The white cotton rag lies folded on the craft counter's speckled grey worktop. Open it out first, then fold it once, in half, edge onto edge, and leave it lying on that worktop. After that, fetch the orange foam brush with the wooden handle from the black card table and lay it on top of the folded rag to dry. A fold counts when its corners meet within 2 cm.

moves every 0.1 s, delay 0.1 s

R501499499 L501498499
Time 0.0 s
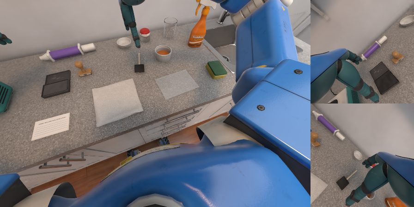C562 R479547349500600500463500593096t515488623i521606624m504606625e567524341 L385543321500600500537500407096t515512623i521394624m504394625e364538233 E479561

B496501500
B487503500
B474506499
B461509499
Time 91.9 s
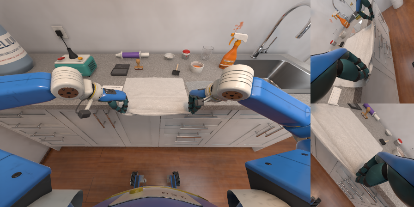C549 R541591321500599485480515597000t515540624i522551626m505546625e621568279 L461591321500600502419501442000t513456624i524450625m503448626e368533267 E500549

R498503495500498499500e476550502 L500505494
R499503495499499500500e451583502 L500504494499500500500
R501503495498501500500e454570499 L500502496
R502502497e476531499
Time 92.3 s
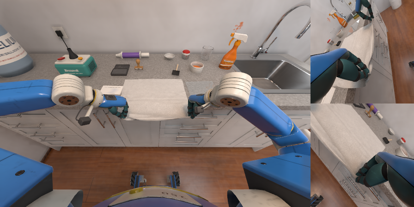C549 R540593318500599483479517596000t515540624i522551626m505546625e607592278 L461594318500600500419500442000t513456624i524450625m503448626e368533266 E500549

L500499498
hold
R500499499500500500500
R500499499
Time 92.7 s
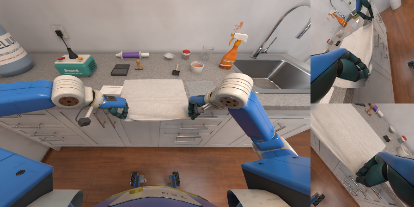C549 R541594318500598482480517596000t515540624i522551626m505546625e606594279 L461594318500600500419500442000t513456624i524450625m503448626e368533266 E500549

L500499500
L501499501
L501499500
hold
hold
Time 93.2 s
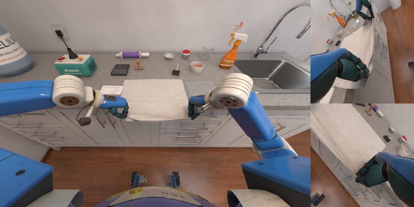C549 R541594318500598482480517596000t515540624i522551626m505546625e606594279 L461594318500600500419500442000t513456624i524450625m503448626e368533267 E500549

hold
R499488504503499500500e503490508 L499488504
R498476510505498500500e511474515 L498476509
R497463517508497501500e517455521 L497463515501499500500
R496456522509497501500e519445522 L497456520
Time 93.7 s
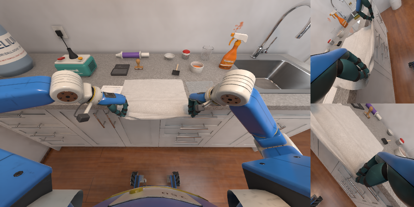C549 R540588321501599487478513597000t515540624i522551626m505546625e609584284 L460588321500600500419500442000t513456624i524450625m503448626e369530267 E500549

R496456529510497501500e517442518 L497456527500499500500
R496461536508497501500e512446514 L497461534
R497472545505498501500e500464515 L498471542
R498481551 L498481549
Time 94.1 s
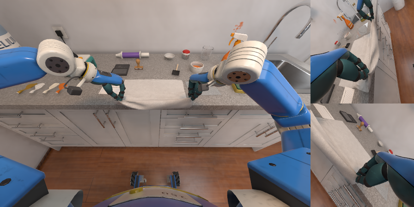C549 R538571335500600499474501596000t515540624i522551626m505546625e614563292 L459571333500600500419500441000t514456624i524450625m503448626e372529274 E500549

R498491554 L499491553
R499498554 L499497554
R499507549 L499506548
R500514543 L499513543
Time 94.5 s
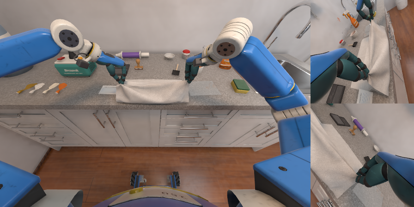C549 R538568357500600499473501596000t515540624i522551626m505546625e607561298 L458568355500600499419500441000t513456624i524450625m503448626e379534288 E500549

R500521537 L499520537e516512522
R500525533e487515506 L499524533
R499529532e485519506 L499527531
R499530530 L499528530
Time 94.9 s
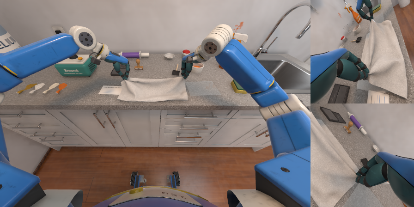C549 R537579374500600499473500596000t515540624i522551626m505546625e601566302 L458579372500600499419500441000t513456624i524450625m503448626e385540296 E500549

R499527528 L498525528
R500522524 L499521524
R500516518 L500515518
R500510511 L500510512
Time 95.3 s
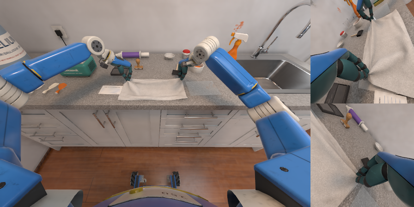C549 R537588384500600499473501596000t515540624i522551626m505546625e597569303 L457589382500600499419500441000t513456624i524450625m503448626e391545301 E500549

R500505505 L500504505
hold
L500498499
R500498498501500500500
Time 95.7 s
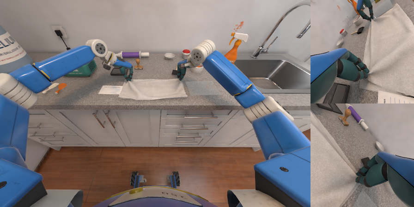C549 R537590386500600500473500596000t515540624i522551626m505546625e596570304 L457590384500600500419500441000t513456624i524450625m503448626e392546302 E500549

hold
hold
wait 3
R501498500
hold
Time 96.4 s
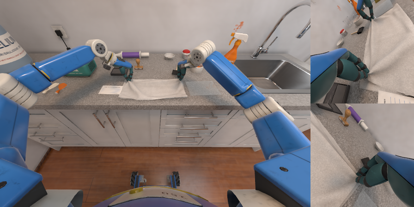C549 R537590386500600500473499596000t515540624i522551626m505546625e596570304 L457590384500600500419500441000t513456624i524450625m503448626e392546302 E500549

hold
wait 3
R500500498 L500500498
R501502497 L501502498
R502504497 L501503498501500500500
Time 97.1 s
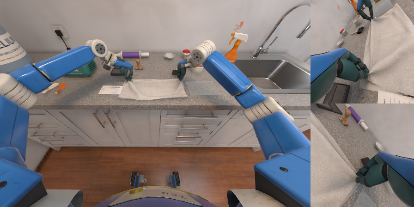C549 R537591386500600500473499596000t515540624i522551626m505546625e596570303 L457591384500600500419500441000t513456624i524450625m503448626e392546302 E500549

R503505497501501500500 L501504498
R503506496 L501505499
R502506495 L501506499
R502505496 L501505499500501499500
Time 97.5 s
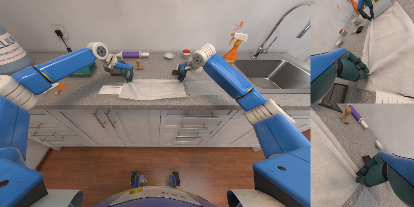C549 R538593385500600501474499597000t515540624i522551626m505546625e598572302 L458593384500600501419501441000t513456624i524450625m503448626e392548302 E500549

R502504497500501500500 L501504498
R502503497 L501502498
L501501498501500500500
R501500498 L501500499
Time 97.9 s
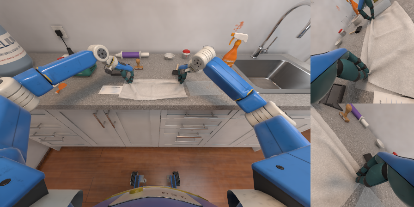C549 R539595384500600501475499597000t515540624i522551626m505546625e598573301 L458595384501600501419502442000t513456624i524450625m503448626e392549302 E500549

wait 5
R500500500
hold
hold
hold
Rt503525488i497481491m500495496 Lt505476488i496513493m502509495
R500500501501500500500t501509495i499497497m500507499 L499500500t503493495i497502497m501498498
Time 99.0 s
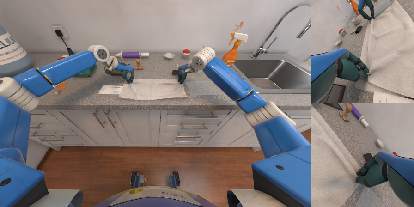C549 R539595384500600501475499597000t515540624i522551626m504546624e598573301 L458595384501600502419502442000t513456624i523449625m504448626e392549302 E500549

R500500502t500489500i499513501m500519502 L498500501499501500500t502513500i499488501m501486500
R500499502t500482500i499515499m500524502 L498499502t502520501i498485501m500488500
R499499503t501479501i499521500m500518501 L498498502t502522502i498482501m500486501
R499499503t500484500i500517499m500513499 L498499501i499490500m500491500
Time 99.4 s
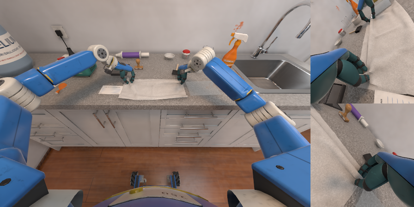C549 R539595386500600502475498597026t515526624i521566625m504568625e598573301 L457595385501600501418501442023t515472624i521434625m504434625e393549302 E500549

R499499502t500489500i500507500 L498499501t500508500i500496500m500496500
R500499501i501500500m500501500 L498499501
R500499502t500501500i500501500m500501500 L498499502i500501500
R500500503t500511500i500498500m500498500 L498500502t500501500
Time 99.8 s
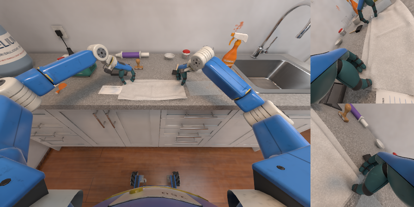C549 R538595387500600502475498597041t515518624i521574625m504574625e597573302 L456595386501600501418501442034t516479624i521430625m504430625e393549303 E500549

R499500503t501519498i499494499m500497499 L498500501t500497500i500502500m500501500
R499500503t501524495i500488498m500494499 L497500501t500491499i500504499m500502499
R499500503m500494499 L498501501t500488498i500506499m500503499
R499499502t500506499i500496500 L499501501t500490498i500505499m500503499
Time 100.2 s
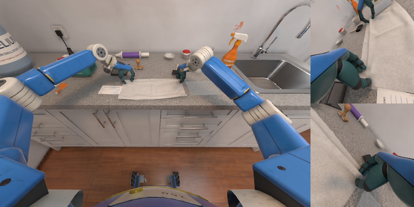C549 R538596388500600502475498597011t516540620i521564623m504568624e596573303 L455595386501600501418501442024t516472623i521434625m504432625e393550303 E500549

R500499501t500497502i500501501 Lt500496500i500502500
Rt499494503i500503501m500499501 Lt500501500m500501500
Rt499494502 Lt499503501
Li500499500m500501501
R500499499t500496502i500501501 Lt499503501m500500501
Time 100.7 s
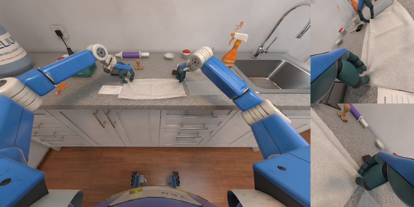C549 R538596389500600502475498597014t515536622i521565624m504566625e596573303 L455595387501600501418501442019t516469623i521436625m504434625e393550303 E500549

Rt500496502i500501501
Ri500501500 Lt500503501i500499501
hold
hold
Lm500501500
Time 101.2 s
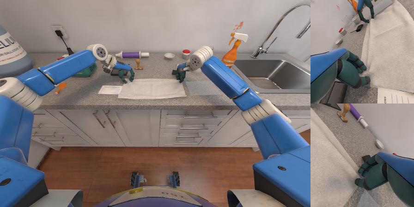C549 R538595389500600502475498597017t515534624i521567625m504566625e596573303 L455595387501600501418501442021t515470624i521435625m504434625e393550303 E500549

Rt500486501i500505501m500506501
Rt500484501
Rt500484500
Rt500488500
hold
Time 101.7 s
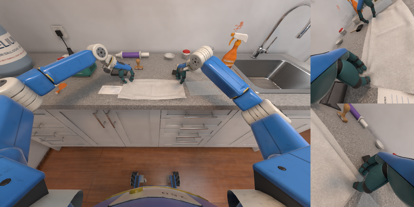C549 R538595389500600502475498597037t515520624i521571626m504572625e596573303 L455595387501600501418501442021t515470624i521435625m504435625e393550303 E500549

hold
Rt500498500
Rt499500500
R500498499t499501500 L500497499
R500494499t499502500 L500493499
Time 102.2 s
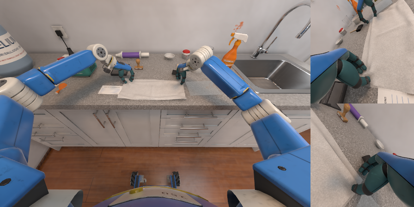C549 R538595389500600502475498597040t515516624i521571626m504572626e596572303 L455595387501600501418501442021t515471624i521435625m504435625e393550303 E500549

R501488500t500503500 L500487500
R501483500t500504500 L499483500t500504500i500496500m500495500
R504483501500495500500t500504500 L497483502
R507486504500489500500 L494487505500501500500
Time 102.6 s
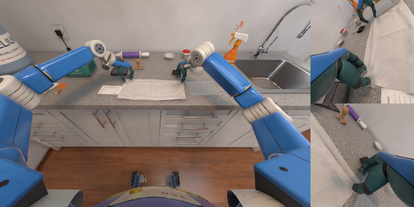C549 R538590389500600502473498596036t515520624i521571626m504572626e596570304 L455590387501600501418501442028t515474624i521432625m504432625e393547303 E500549

R510490507500485500500 L492490509500502500500
R511493508500484500500 L491493511500503500500
R511494508500483500500 L490494511500503500500
R510493508500483500500 L490494511500503500500
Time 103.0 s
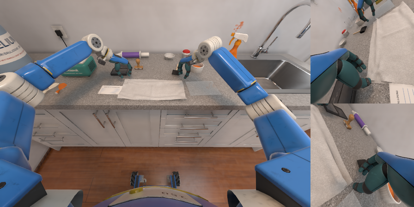C549 R543587392499600501452499588035t515522624i521571626m504572626e596567305 L451587391501600500416501445030t515475624i521431625m504430625e396547305 E500549

R510493508500483500500 L490493511500503501500
R511493508500483500500 L490493511500503501500
R512494508500483500500 L490493511500503501500
R512494508499483499500 L490494511
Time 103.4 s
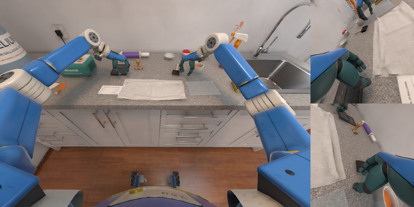C549 R547585396499600501432499573035t515522624i521571626m504572626e594564307 L447585396501600500414500449030t515475624i521431625m504430625e401546309 E500549

R510494507500484499500 L490494510500502500500
R508494506500486499500 L491494509501502500500
R506495504500489500500 L493495506501502501500
R505495503500492500500 L496496504
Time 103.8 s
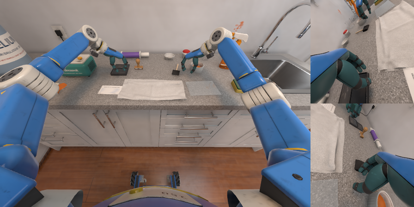C549 R551583399500600500419500558035t515522624i521571626m504572626e589559311 L443583401500600500413500451030t515475624i521431625m504430625e406545311 E500549

L498497501
R501498499 L499498500500500500500
hold
hold
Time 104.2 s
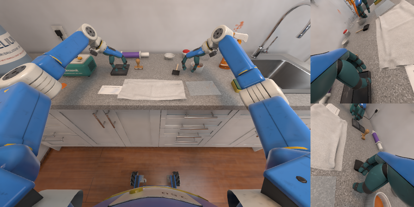C549 R551583400500600500417500555035t515522624i521571626m504572626e588557312 L442583402500600500412500452030t515475624i521431625m504430625e407544312 E500549

L501498498
R500499499500499500500
R500499498500501500500i500498500m500499500
R497499496500505500500t501508499i500494499m500497499
R494499493500509500500t500501500i500498500m500499500
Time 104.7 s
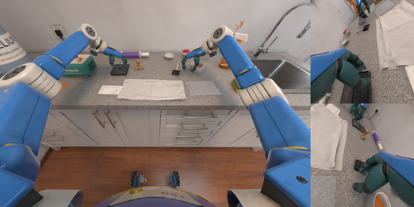C549 R551583399500600500417500556034t515522624i521570626m504571625e589558311 L442583401500600500412500452030t515475624i521431625m504430625e407544312 E500549

R491499490500513500500t501509498i500493498m500496499
R489499489500516500500t500499500i500499500m500499500
R488500489501517500500t500506499i500496499m500498499
R487501488500517500500t499498501i500502501m500500501
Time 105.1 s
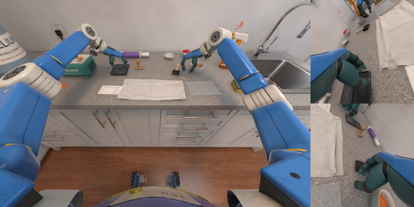C549 R547583396500600500432500573024t516528623i521565625m504568625e594563308 L442583402500600500412500452030t515475624i521431625m504430625e407544312 E500549

R488500488500517500500t500498501i500503501
R488500489500517500500
R488500489500517501500e504502497
R488500488500517501500
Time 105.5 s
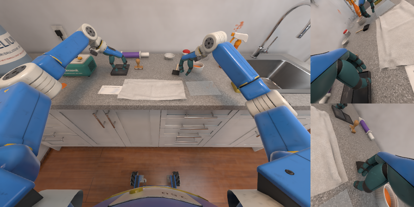C549 R542584391500600500452500588027t515526624i521568626m504568626e596565305 L442583402500600500412500452030t515475624i521431625m504430625e407544312 E500549

R488500488500517500500
R488500489500517500500
R488500489500517500500
R489500489500516500500
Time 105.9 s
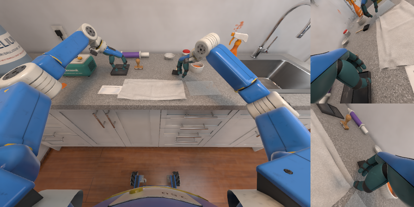C549 R537585388500600500472500596027t515526624i521568626m504568626e596566305 L442583402500600500412500452030t515475624i521431625m504430625e407544312 E500549

R489500490500515500500
R491499492500512500500
R493499493500509500500
R496499495500506500500
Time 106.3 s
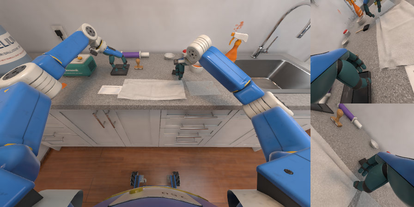C549 R533585384500600500491500600027t515526624i521568626m504568626e594567307 L442583402500600500412500452030t515475624i521431625m504430625e407544312 E500549

hold
hold
hold
R501504498499501500500
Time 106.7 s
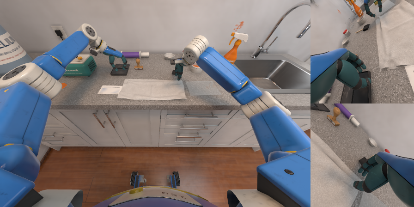C549 R533585383500600500495500600027t515526624i521568626m504568626e593567307 L442583402500600500412500452030t515475624i521431625m504430625e407544312 E500549

R501509497499502500500
R502514497500503500500
R502514498500503500500
R501513498
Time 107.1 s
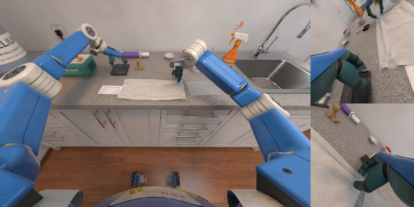C549 R533590383500600500499500600027t515526624i521568626m504568626e593569306 L442583402500600500412500452030t515475624i521431625m504430625e407544312 E500549

R500509498
R500505499
R501503499
hold
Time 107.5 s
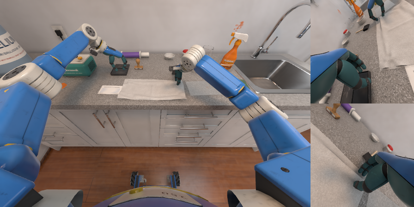C549 R533594383500600499499501600027t515526624i521568626m504568626e593571305 L442583402500600500412500452030t515475624i521431625m504430625e407544312 E500549

hold
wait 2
R500498499501500500500t500505500i500494499m500494499
Ri500494499
Ri500495500m500494500
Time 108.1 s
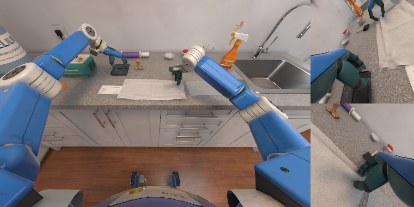C549 R533594383500600500499500600018t516530624i521563625m504563625e594571305 L442583402500600500412500452030t515475624i521431625m504430625e407544312 E500549

Rt500504500i500496500m500496500
Ri500496500m500495500
Rt499504500i500495500m500495500
Rt499504500i500496500m500495500
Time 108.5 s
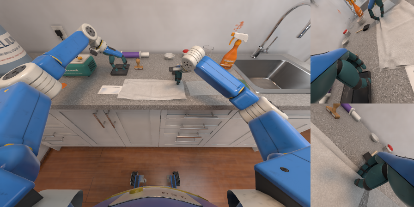C549 R533594383500600500499500600010t515533624i521559625m504558625e594571305 L442583402500600500412500452030t515475624i521431625m504430625e407544312 E500549

Rt500504500i500496500m500495500
Rt500504500i500495500m500495500
Rt500504500i500495500m500495500
Rt500504500i500495500m500495500
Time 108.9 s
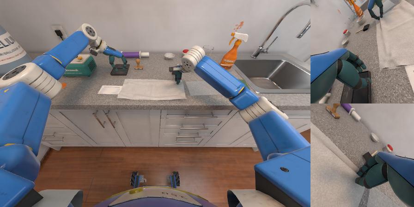C549 R533594383500600500499500600000t515539624i521553626m504551625e594571305 L442583402500600500412500452030t515475624i521431625m504430625e407544312 E500549

Rt500504500i500495499m500495500
Rt500505500i500494499m500496500
Rt500507499
Rt501508497m500497498
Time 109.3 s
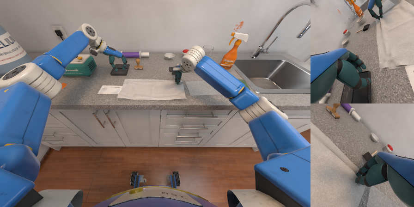C549 R533594383500600500499500600000t515539625i522551626m504549626e594571305 L442583402500600500412500452030t515475624i521431625m504430625e407544312 E500549

Rt502519493i498488495m501493496
Rt503529487i497481492m501489494
Rt504531485i497480490
Rt504531485
Rm498489493
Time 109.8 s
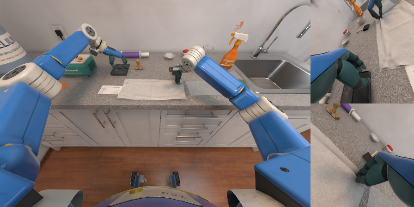C549 R533594383500600500499500600000t516539625i522549625m508548626e594571305 L442583402500600500412500452030t515475624i521431625m504430625e408544312 E500549

hold
hold
R500496499m503491495
R500494500
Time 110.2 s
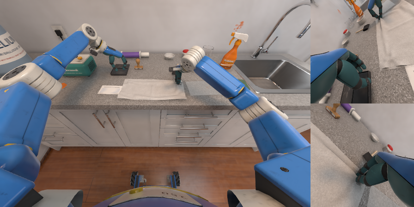C549 R533594383500600500499500600000t515541625i522550625m502546625e594571305 L442583402500600500412500452030t515475624i521431625m504430625e407544312 E500549

R500491502
R501490504
R501491506
R501494508
